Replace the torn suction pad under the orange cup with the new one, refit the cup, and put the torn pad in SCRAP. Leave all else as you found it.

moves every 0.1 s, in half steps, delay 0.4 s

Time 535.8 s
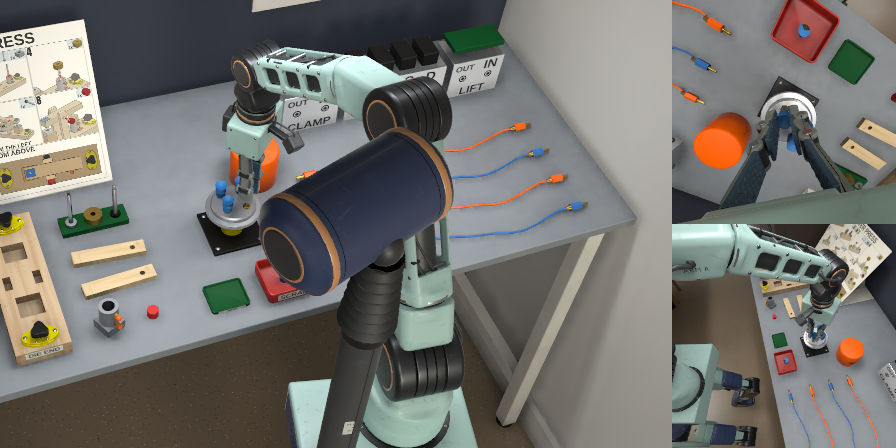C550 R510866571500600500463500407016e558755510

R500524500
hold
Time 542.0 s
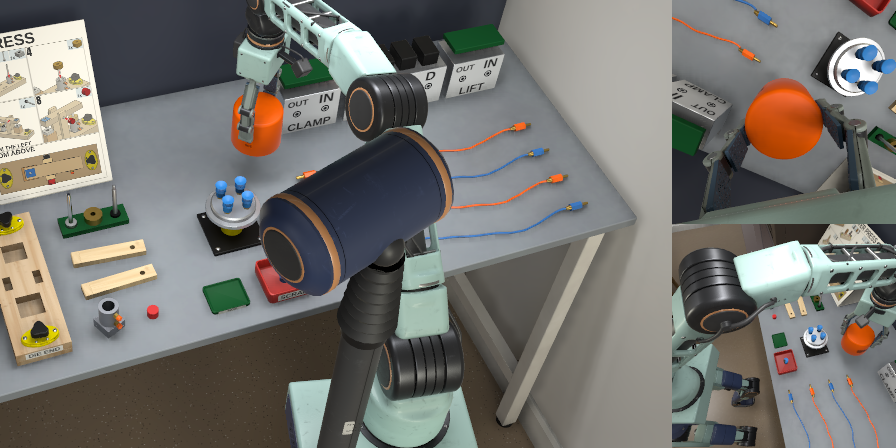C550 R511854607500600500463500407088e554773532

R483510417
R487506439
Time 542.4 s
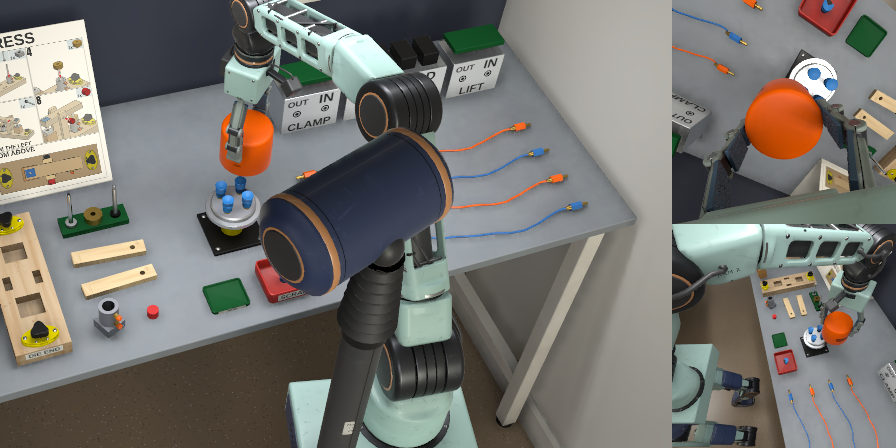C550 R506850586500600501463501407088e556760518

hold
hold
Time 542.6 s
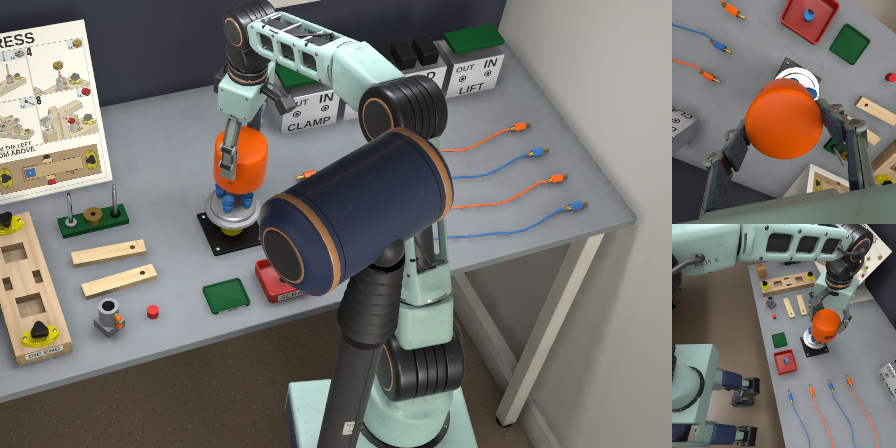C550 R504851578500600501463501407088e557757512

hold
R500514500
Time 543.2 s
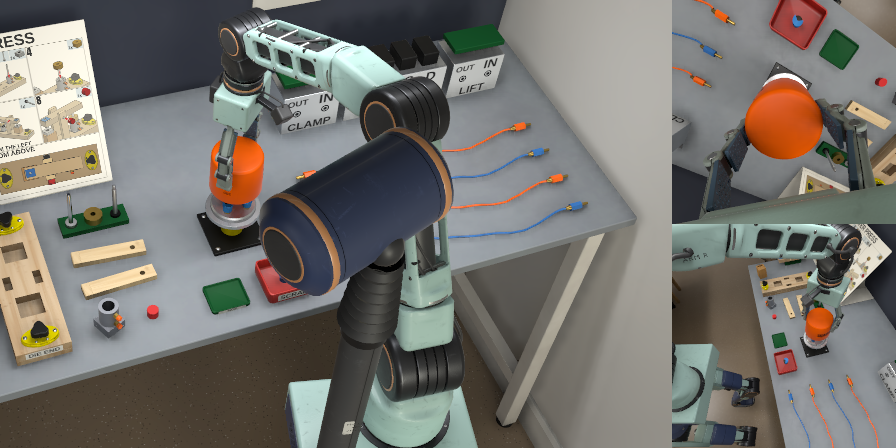C550 R504852574500600500463500407088e557755509

R500536500
R500524500
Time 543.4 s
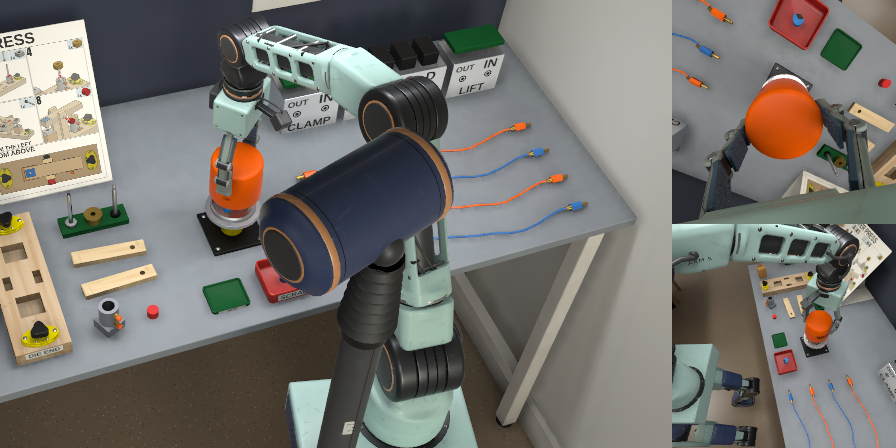C550 R504856574500600500463500407088e557756510

R500516500
hold
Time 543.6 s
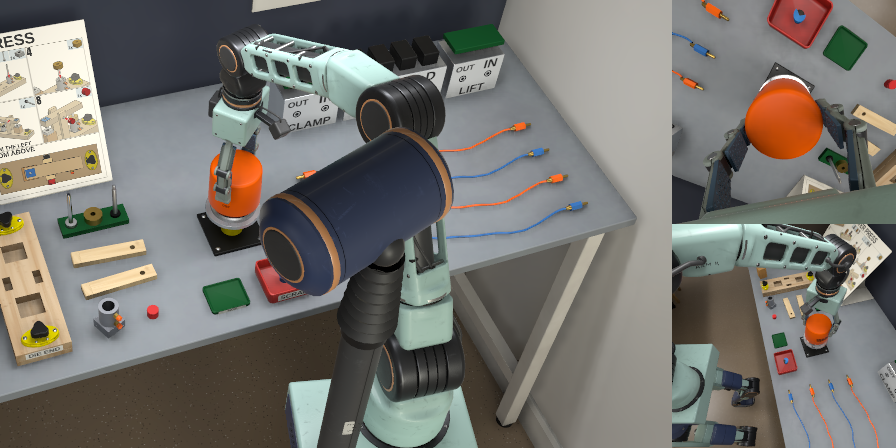C550 R504861574500600500463500407088e556757512

hold
R500506500500500500525
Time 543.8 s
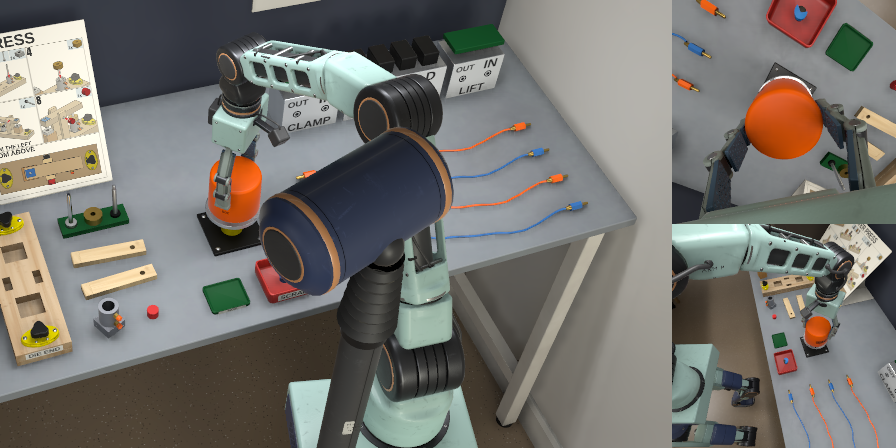C550 R504865574500600500463500407088e555757513

hold
hold
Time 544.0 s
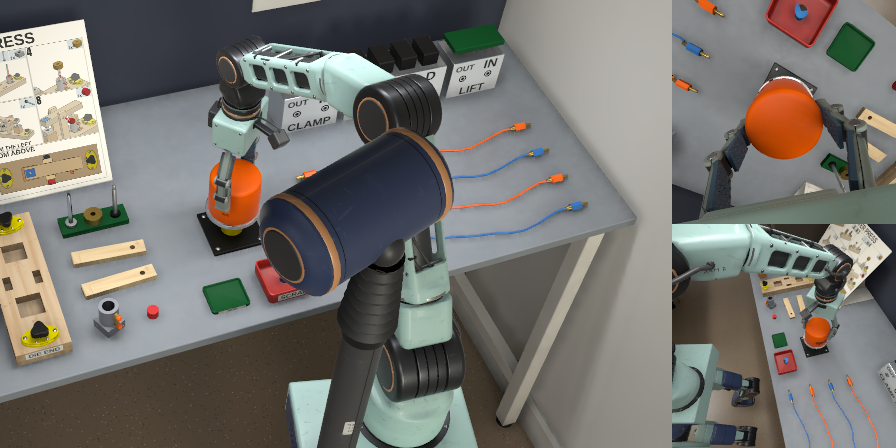C550 R504866574500600500463500407088e555758514

hold
hold
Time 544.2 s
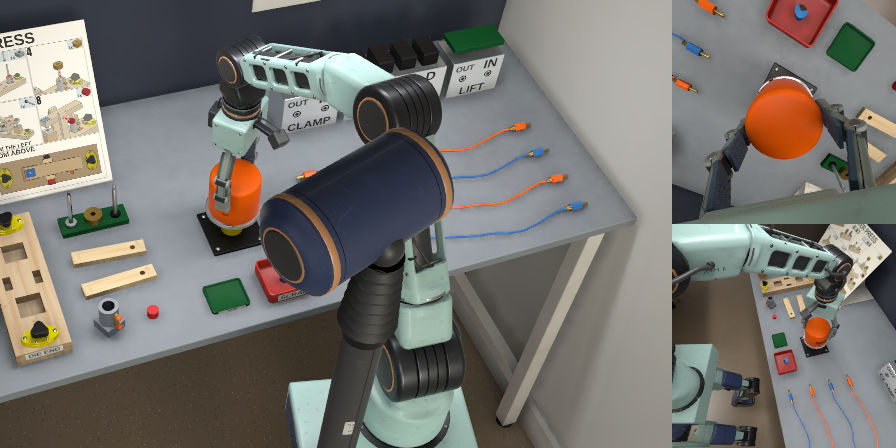C550 R504866574500600500463500407088e555758514

hold
R500492500
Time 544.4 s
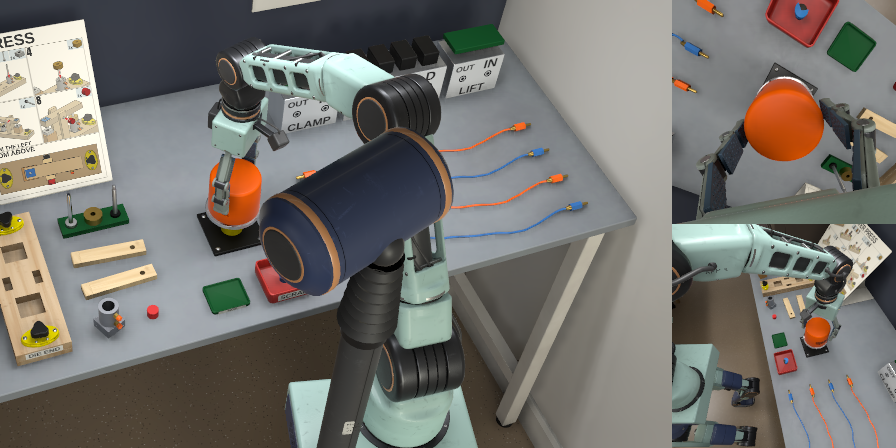C550 R504867574500600500463500407105e555758514

R500476500
R500458500
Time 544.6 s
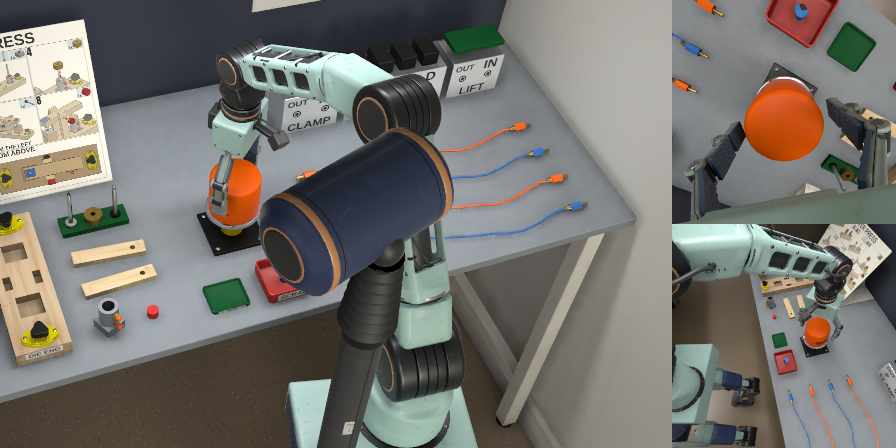C550 R504867574500600500463500407114e555758514

R500440500
R505430493
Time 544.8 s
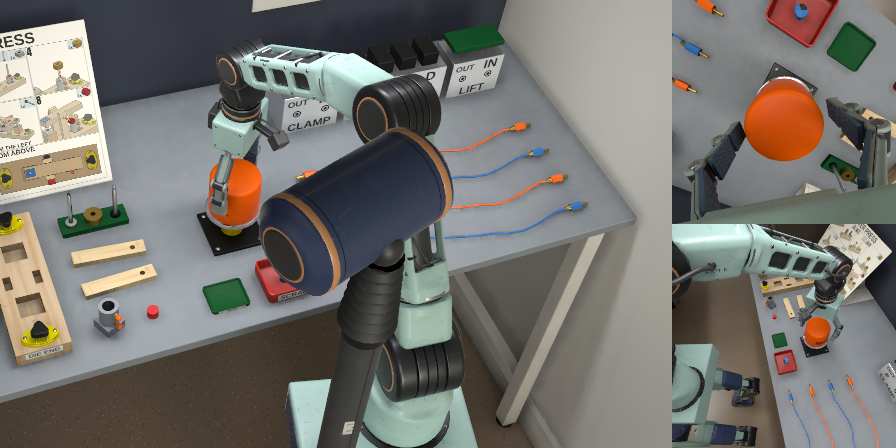C550 R504866574500600500463500407114e555758514

R510426485
R515434478500500500524
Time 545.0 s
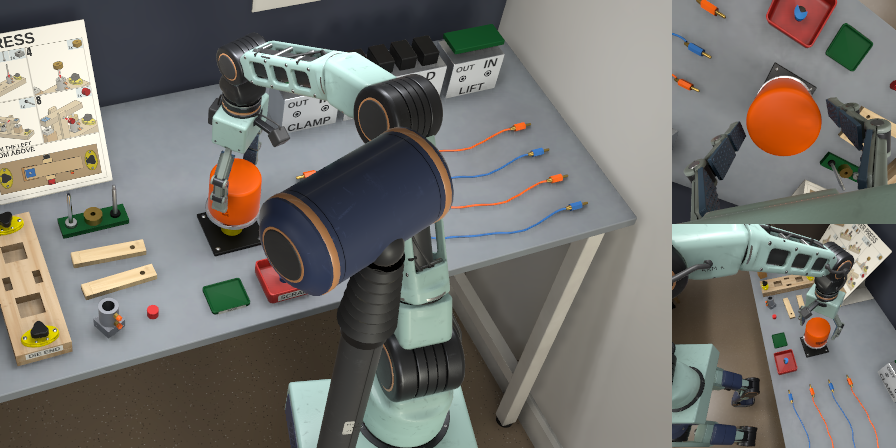C550 R504863574500600500463500407114e555757513

R517448474
R517466474
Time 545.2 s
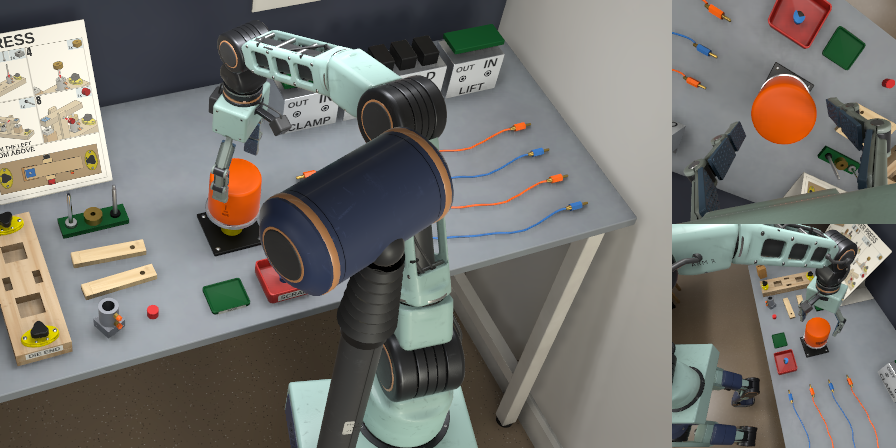C550 R504856574500600500463500407114e556756511

R512478481
R507488490
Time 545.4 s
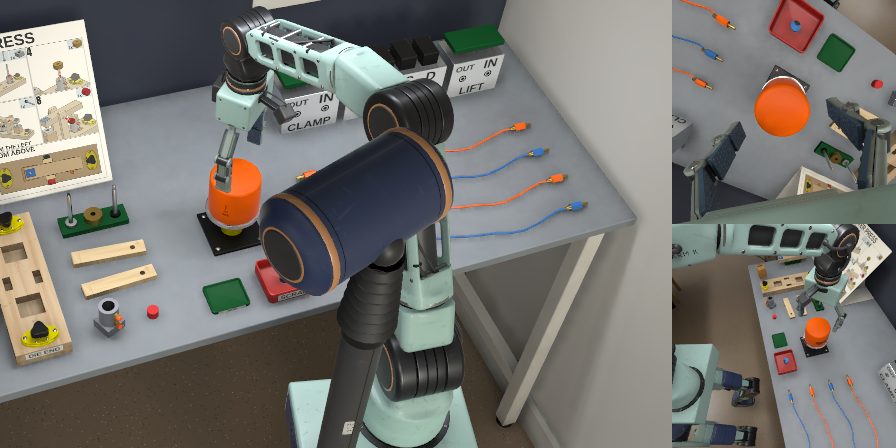C550 R505848572500600500463500407114e558754507

R504496496
R501500499
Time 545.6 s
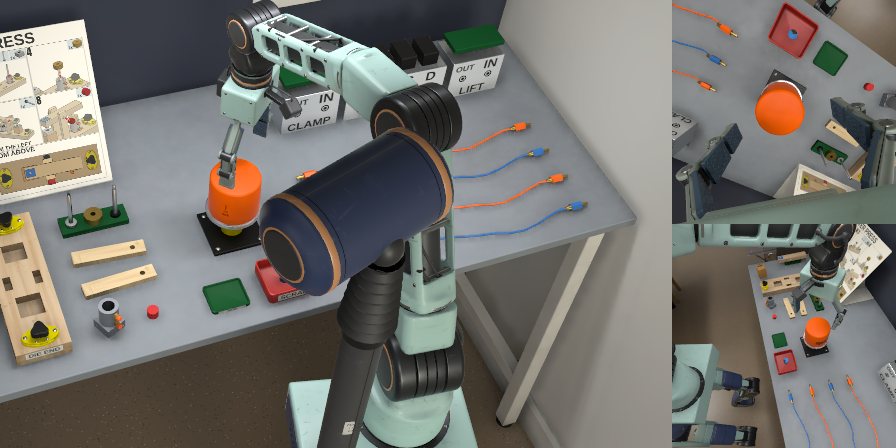C550 R507842569500600501463501407128e560751503

hold
hold
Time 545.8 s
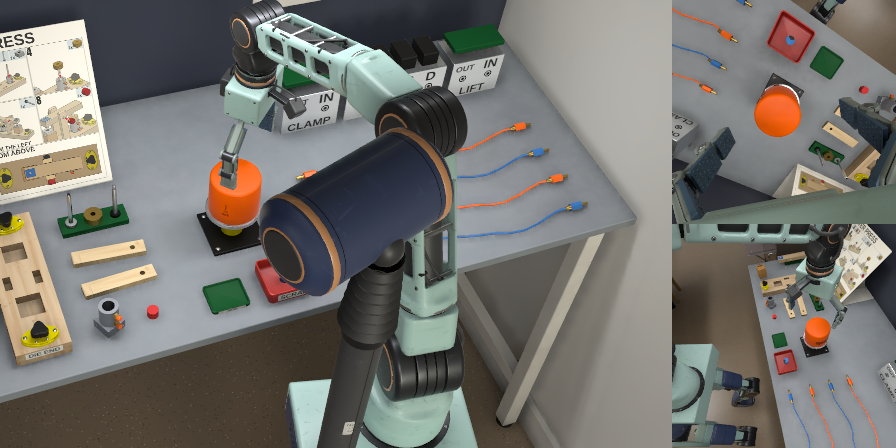C550 R508840567500600501463500407138e561750500

hold
hold
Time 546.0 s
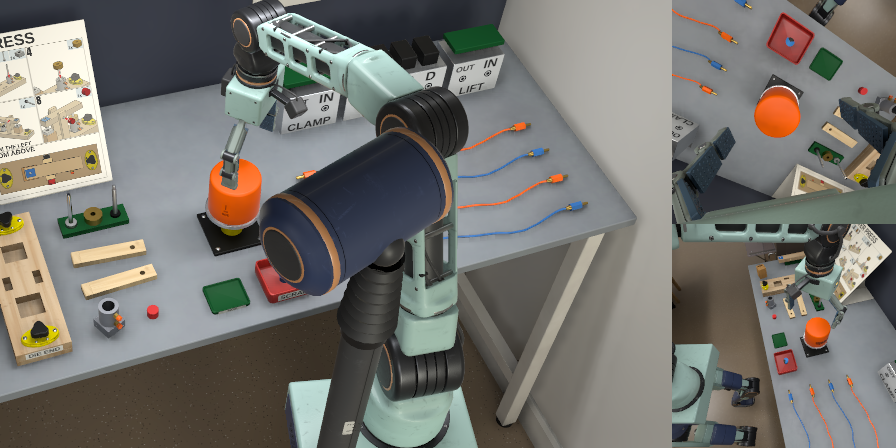C550 R508840566500600500463500407138e561750499

hold
hold
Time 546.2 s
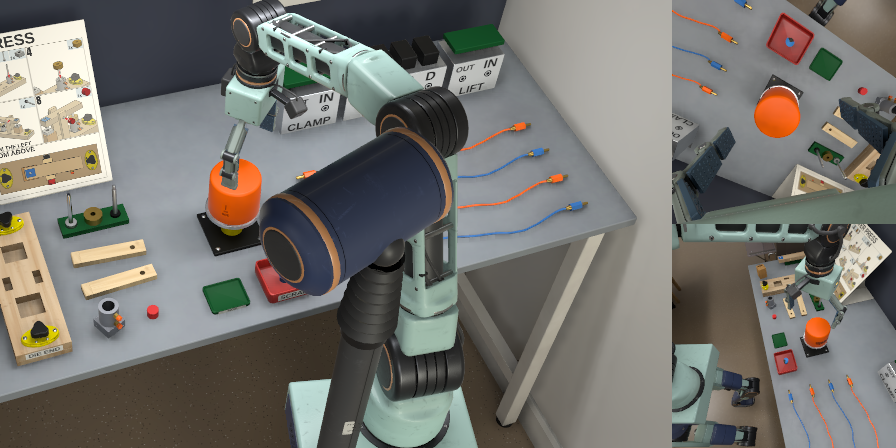C550 R508840566500600500463500407138e561750499

hold
hold
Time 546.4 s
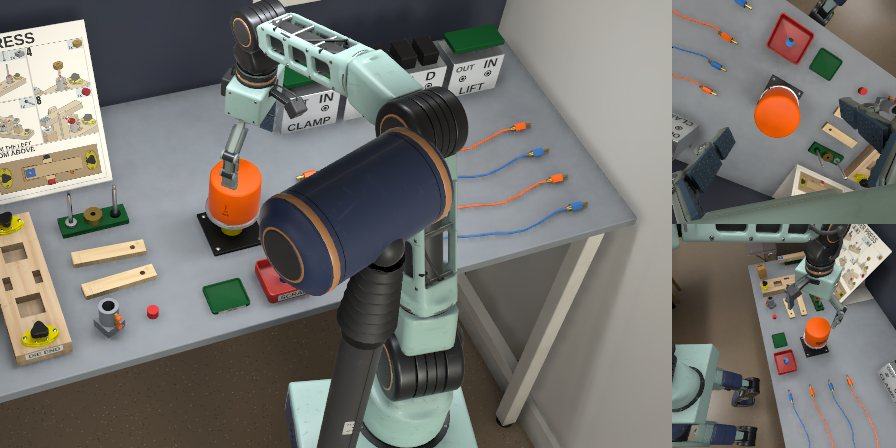C550 R508840566500600500463500407138e561750499

hold
hold
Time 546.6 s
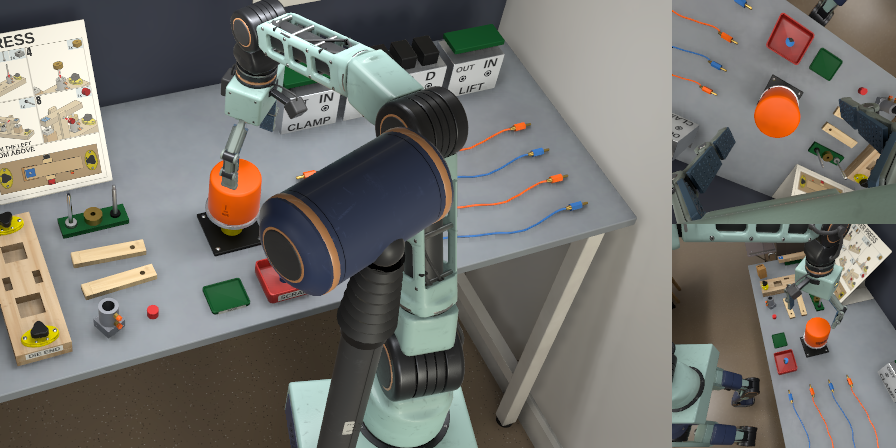C550 R508840567500600500463500407138e561750499

done
